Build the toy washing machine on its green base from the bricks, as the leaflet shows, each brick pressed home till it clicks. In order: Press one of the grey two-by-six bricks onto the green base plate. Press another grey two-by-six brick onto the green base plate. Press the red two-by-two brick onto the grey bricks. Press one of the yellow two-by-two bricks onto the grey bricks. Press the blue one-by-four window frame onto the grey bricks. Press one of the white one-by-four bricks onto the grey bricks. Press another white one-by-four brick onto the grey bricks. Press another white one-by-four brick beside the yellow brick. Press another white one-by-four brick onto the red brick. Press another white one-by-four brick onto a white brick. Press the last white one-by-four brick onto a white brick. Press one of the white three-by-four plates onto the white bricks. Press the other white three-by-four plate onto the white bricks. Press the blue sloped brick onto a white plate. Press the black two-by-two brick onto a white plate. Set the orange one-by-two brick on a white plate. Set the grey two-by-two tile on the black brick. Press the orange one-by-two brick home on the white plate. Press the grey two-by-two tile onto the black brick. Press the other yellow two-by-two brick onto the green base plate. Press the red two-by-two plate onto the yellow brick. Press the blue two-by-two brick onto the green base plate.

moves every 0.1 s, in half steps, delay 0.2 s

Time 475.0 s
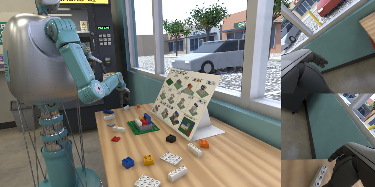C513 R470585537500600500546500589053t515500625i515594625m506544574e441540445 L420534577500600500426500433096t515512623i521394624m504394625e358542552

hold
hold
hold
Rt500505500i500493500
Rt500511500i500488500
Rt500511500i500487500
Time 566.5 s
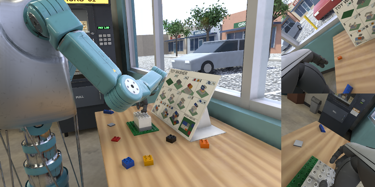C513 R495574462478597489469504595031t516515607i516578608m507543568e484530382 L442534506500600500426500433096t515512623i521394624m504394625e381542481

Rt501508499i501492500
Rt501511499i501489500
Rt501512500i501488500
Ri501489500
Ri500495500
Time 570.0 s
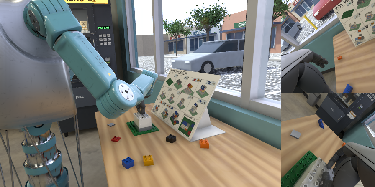C513 R495576463500600501470499595006t517532608i518563611m507544575e480532374 L442534506500600500426500433096t515512623i521394624m504394625e381542481

Rt501502498i501497497
R500498500i501496497
hold
R500496500
R500480500
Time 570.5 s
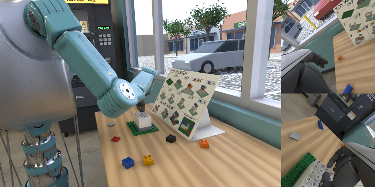C513 R495574463500600501470499595005t518533606i518561608m507544575e480531374 L442534506500600500426500433096t515512623i521394624m504394625e381542481

R502464500
R502472500
R500490500
hold
hold
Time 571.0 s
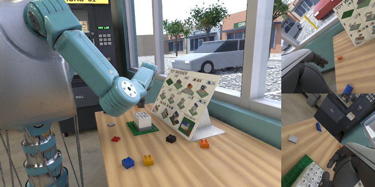C513 R495568463500600501470499595004t518533606i518561608m507544575e482530374 L442534506500600500426500433096t515512623i521394624m504394625e381542481

hold
Rt500498503i499504506
Rt500485514i497518515
Rt500469518i497534516
Rt498462514i498536510
Rt499469504i500527501
Rt498482498
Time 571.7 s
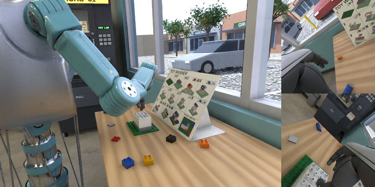C513 R495568463500600501470499595047t518506624i515593626m507544575e482530374 L442534506500600500426500433096t515512623i521394624m504394625e381542481

hold
hold
Rt499498500
hold
hold
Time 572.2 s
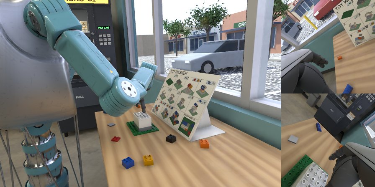C513 R495568463500600501470499595069t516488623i515601625m507544575e482530374 L442534506500600500426500433096t515512623i521394624m504394625e381542481

R498500500500498500500t500503501i500501500
R486494500500488500500t500511501i500496500
R472488499500478500500t500512501
R464486498500470500500t500507501i500496500
R459486497500468500500t500504500i500496500
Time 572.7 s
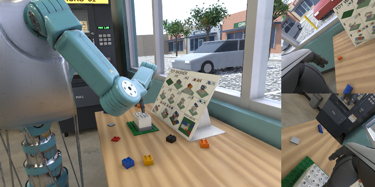C513 R493567463500600501464499593062t515494624i515598626m507544575e482530374 L442534506500600500426500433096t515512623i521394624m504394625e381542481

R461486496500468500500t500507501i500493501m500500499e503500512
R466488498500472500500t500502500i500498500
R480492500500484500500t500505500i500496500
Rt500498499i500501499
hold
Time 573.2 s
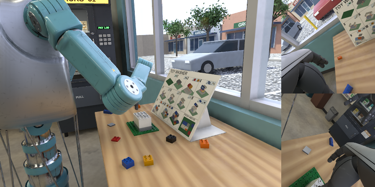C513 R483564462500600501440499580051t515502625i515592626m507544574e484529377 L442534506500600500426500433096t515512623i521394624m504394625e381542481

Rt500497500m500500501
hold
B502505498
B505514494
B508525489
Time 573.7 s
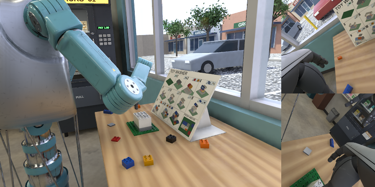C513 R483564462500600501440499580053t515500624i515593625m507544575e484529377 L442534506500600500425500433096t515512623i521394624m504394625e381542481

B511535485
B514543481
B517549478
B519555476
B520559474
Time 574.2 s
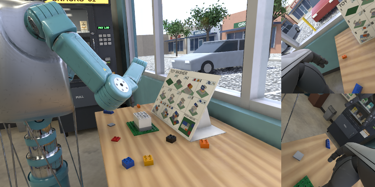C513 R478564476500600501446499584053t515500625i515593625m507544575e473529391 L439534522500600500421500438096t515512623i521394624m504394625e376542501

B521562473
B522562473
B521561473
B520559474
B519554476
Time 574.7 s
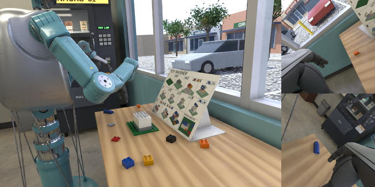C513 R470564500500600501454499589053t515500625i515593625m507544575e456529415 L437534550500600500416500446096t515512623i521394624m504394625e372542535

B517548478
B514541481
B511533485
B508524490
B504514494
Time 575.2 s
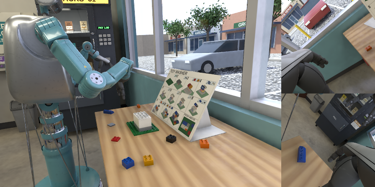C513 R466564518500600501462500592053t515500625i515593625m507544575e446529434 L436534570500600500412500453096t515512623i521394624m504394625e371542560

B501505498
hold
hold
hold
hold
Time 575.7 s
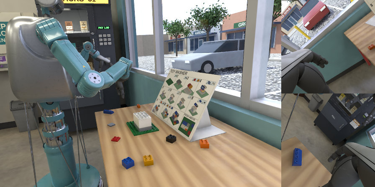C513 R465564520500600501463499593053t515500625i515593625m507544575e444529437 L436534572500600500411500454096t515512623i521394624m504394625e371542564

hold
R486510502500488500500
R470522505500476500500
R461528509500468500500
R459528509500466500500
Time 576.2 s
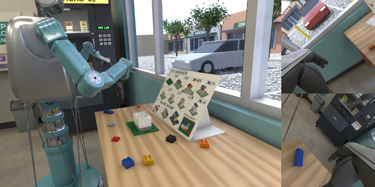C513 R462566520500600501455499589053t515500625i515593625m507544575e444530438 L436534573500600500411500454096t515512623i521394624m504394625e371542564

R458528507500466500500
R460530507498466500500
R461530509498466500500
R459530509500466500500
R458530507500466500500
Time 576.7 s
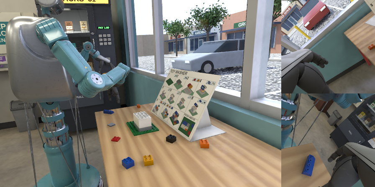C513 R451574522500600500429500571053t515500625i515593625m507544575e444531443 L436534573500600500411500454096t515512623i521394624m504394625e371542564

R460530507500466500500
R468530506500472500500
R476528505500480500500
R488518501500490500500
R496506500500496500500
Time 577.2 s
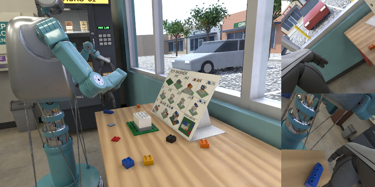C513 R443581524500600500413500550053t515500625i515593625m507544575e443533448 L436534573500600500411500454096t515512623i521394624m504394625e371542564

R500500500
hold
R500502500
R502512500
R502524500
R502528500
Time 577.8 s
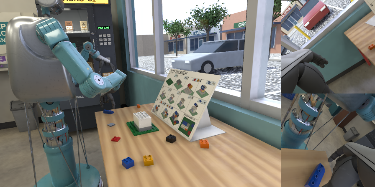C513 R442584524500600500412500547053t515500625i515593625m507544575e442533449 L436534573500600500411500454096t515512623i521394624m504394625e371542564

R500524498498498500500
R500514498
R500506500500500500500
hold
hold
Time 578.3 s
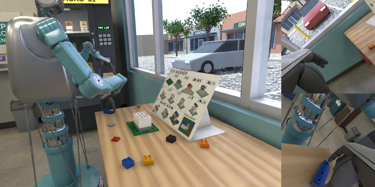C513 R442589524500600500411500547053t515500625i515593625m507544575e442534450 L436534573500600500411500454096t515512623i521394624m504394625e371542564

Rt500502500i500496500
Rt500508500i500490500
Rt500511500i500486500
Rt500511500i500494500
Rt500509500i500494500
Rt501511499i501487499m500500498
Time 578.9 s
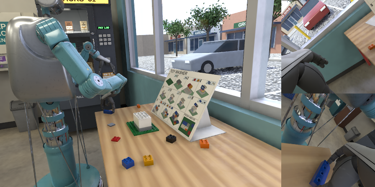C513 R442589524500600500412500547040t515508625i515584625m507544575e442534450 L436534573500600500411500454096t515512623i521394624m504394625e371542564

Rt501524497i502471495m500500497
Rt502536493i504460490
R502494498i504462490m500500497
R504472496500502500500t503540491i505462489m500500497
R509448489500506500500t503540491i504463489m500500497
R528442463500514500500t503539491m500500497
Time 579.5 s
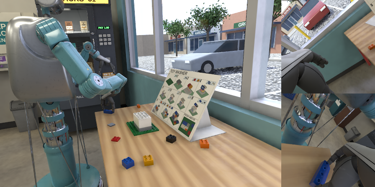C513 R442586523500600500412500547038t515508625i516580625m507544570e442533449 L436534573500600500411500454096t515512623i521394624m504394625e371542564

R545450438500520500500t503537492i501464490m500500497
R554462423500524500500t503535493i503467491m500500497
R557470419500524502500t502531494i504470493m500500497
R559474417498526502500t502528496i505474495m500500497
R559476419498526500500t501525497i504476496m500500497
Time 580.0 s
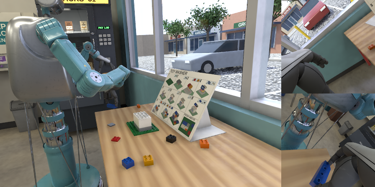C513 R453574508500600500422500562038t516508625i513580625m507544566e444527432 L436534573500600500411500454096t515512623i521394624m504394625e371542564

R559476419500524500500t501523497i503478496m500501498e491466435
R559474417500524500500i502479497
R559476417500526500500i502478496m500501499
R559480419500526500500t501527496i503475495
R559484417498524500500t501529496i503472494
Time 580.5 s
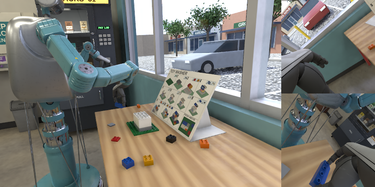C513 R469567486500600500439500579039t516508624i515581625m507545563e442517414 L436534573500600500411500454096t515512623i521394624m504394625e371542564

R561486417498524500500t501530496i503471494
R561492417500526500500
R559498417500524498500
R555502421498522498500t502530495
R549506432498520500500t502531495i502470493
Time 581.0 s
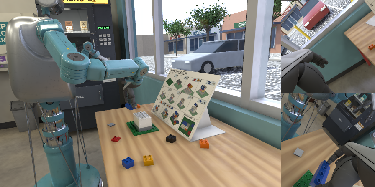C513 R485564463500600500459500591039t515509624i516581625m507545562e441507405 L436534573500600500411500454096t515512623i521394624m504394625e371542564

R535520452500514500500t502532495i502469493
R521526471500508498500
R509520487498504498500
Rt502531495i504471493
hold
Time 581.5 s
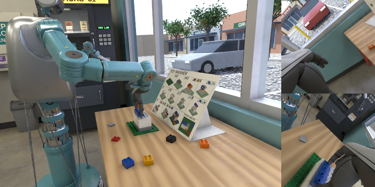C513 R494569452500600500469500595039t515508624i514580625m507545562e441507405 L436534573500600500411500454096t515512623i521394624m504394625e371542564

Rt502529496i504472494
hold
R500502502500500502500
R502504504501498506500t502530495
R502506504
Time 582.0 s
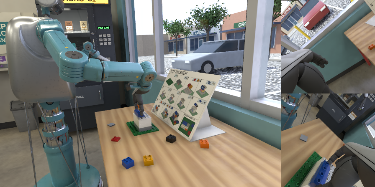C513 R494569452500600500470500595039t515508624i515580625m507545562e441507405 L436534573500600500411500454096t515512623i521394624m504394625e371542564

R500508500
R498508500
R500506500
R500504500
hold
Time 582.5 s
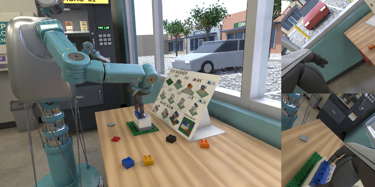C513 R494570452497600500469499595039t515508624i515580625m507545562e442509406 L436534573500600500411500454096t515512623i521394624m504394625e371542564

hold
hold
R500502502t502529496
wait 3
R498502502
hold
hold
R500502502
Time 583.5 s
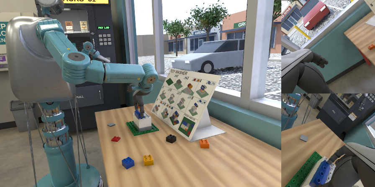C513 R494571453498600500469500595039t515508624i515580625m507545562e442509407 L436534573500600500411500454096t515512623i521394624m504394625e371542564

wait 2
R498506500t502530495
R498510500
R500514500
R500518500
R498520500
R498524500
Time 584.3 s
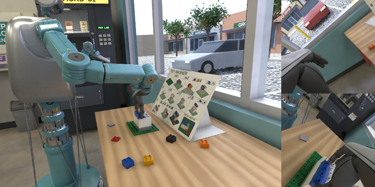C513 R494571453498600500469499595039t515508624i515580625m507545562e442509407 L436534573500600500411500454096t515512623i521394624m504394625e371542564

R498526500t501529496
R498528498
R498530498t501529496i502474495
R498530498
Rt501528496i502475495
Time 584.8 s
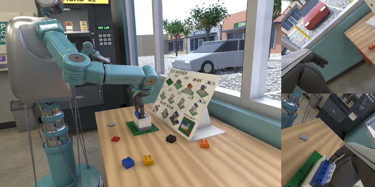C513 R494572453498600500469499595040t515507624i515579625m507545562e442510408 L436534573500600500411500454096t515512623i521394624m504394625e371542564

hold
R498528498t502528497
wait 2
R498524498t500514500i501488499
R498520498t500501500i500500501
R498516496t500499500i500501500
R498514496t500499500i500502500
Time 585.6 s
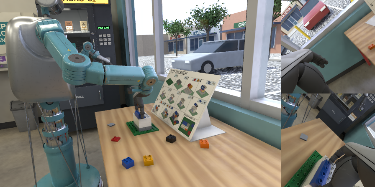C513 R494573453498600501468499595041t515505624i515578625m507545562e442510408 L436534573500600500411500454096t515512623i521394624m504394625e371542564

R498510498t500499500i500503500
R498506498t500498500i500503501
R498502498t500493500i500513501m500499504
R500500498t501494500i501516500m500498507
R500500498t500498500i501516499m500498508
R500498500t500502500i500504500m500499507
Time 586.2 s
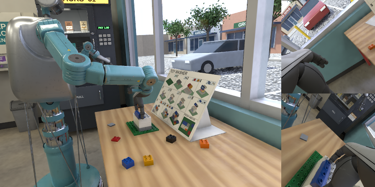C513 R494573453497600500469499595050t515500624i515587625m507544564e442510407 L436534573500600500411500454096t515512623i521394624m504394625e371542564

Ri500498500m500500505
Ri500495501
Rt500501500
hold
R500496500m500501501
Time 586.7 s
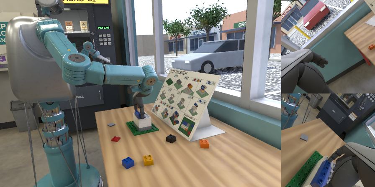C513 R494572453498600500469499595052t515500624i515593625m507543573e442510407 L436534573500600500411500454096t515512623i521394624m504394625e371542564

R500470500
R500446500
R500458500
R500484500
hold
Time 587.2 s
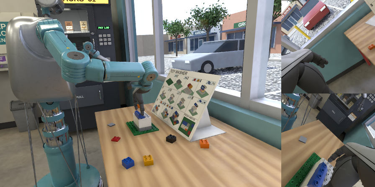C513 R494565453498600500469500595052t515501624i515592626m507544574e442506405 L436534573500600500411500454096t515512623i521394624m504394625e371542564

hold
Rt500505500i500498500
Rt500510500i500492500
Rt500514500i500489500
Rt500513500i500489500
Rt500512500i500489500
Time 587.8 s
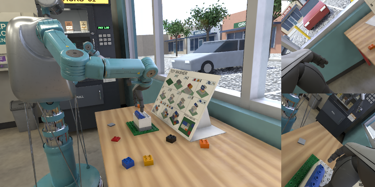C513 R494564453498600500469499595047t515505624i515590626m507544574e442506405 L436534573500600500411500454096t515512623i521394624m504394625e371542564

Rt500510500i500488500
Rt500509500i500488500
Rt500508500i500488500
Rt501508500i500494500
Rt501502500i500495500
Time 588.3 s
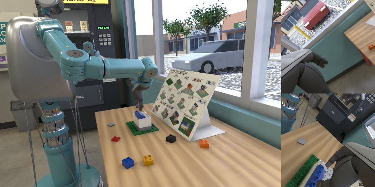C513 R494564453498600500469499595021t515522624i515572626m507544574e442506405 L436534573500600500411500454096t515512623i521394624m504394625e371542564

Rt500503500
Rt500501500i500496499
Rt500507498i501491497m500500498
Rt500499500i500499500m499500500
Rt500504499i500496499m500500499
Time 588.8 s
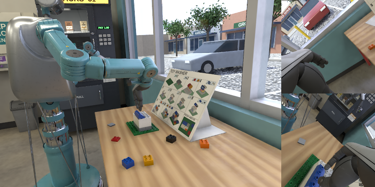C513 R494564453498600500469499595009t515529624i515562625m507544574e442506405 L436534573500600500411500454096t515512623i521394624m504394625e371542564

R498502498500500498500t501507498i501494498m500500497
R498504498t500500501i500503501m500500501
R498508496500500498500
R498512496502500498500m500500502
R498514498
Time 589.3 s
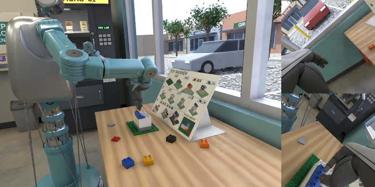C513 R493565453499600500469500595002t516534623i516558624m506544573e441506404 L436534573500600500411500454096t515512623i521394624m504394625e371542564

R500516500
R500518500
R500520500i499502500
R498526500
R498532500498500500500t500497500i499504500
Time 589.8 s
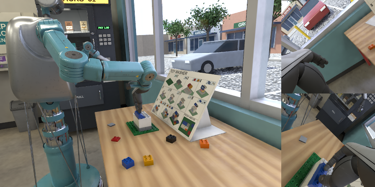C513 R493568452500600501469499595005t515532624i516560625m507544574e441507405 L436534573500600500411500454096t515512623i521394624m504394625e371542564

Ri499505501
Rt498497501i499505501
R500522498t498498501i499505501
R500518498t499503500i500499500m500500499
R498514498t499507499i501495499m500500497
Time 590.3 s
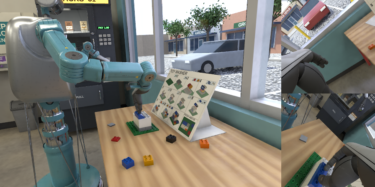C513 R493569452500600500469500595006t517532624i516561624m507544574e441508405 L436534573500600500411500454096t515512623i521394624m504394625e371542564

R498512500t499509498i501493498
R498508500m500500497
R498504500t499506498i500496499m500500497
R498498500t500501500i500500501m500500497
R498492498t501497501i500503501m500500497
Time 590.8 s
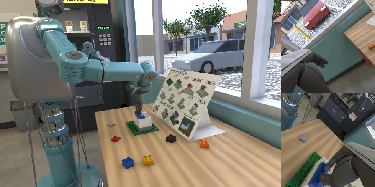C513 R493569452500600500469500595000t515538622i516556623m507544570e441508405 L436534573500600500411500454096t515512623i521394624m504394625e371542564

R500482500t500495501i499504501m500500497
R500476500t500493502i499507502m500499505
R500484500
R500494500
Ri500501500
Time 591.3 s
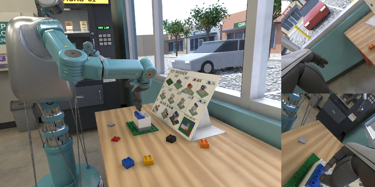C513 R493565452500600500469500595004t515533624i516561625m507543570e441506404 L436534573500600500411500454096t515512623i521394624m504394625e371542564

Rm499500501
R502498498t500499500i500501500
R509490491500508500500t500493500i500507500
R520484480500516500500t500488500i499512500
R532486466500528500500t500487500i499513500
R545494457500538500500
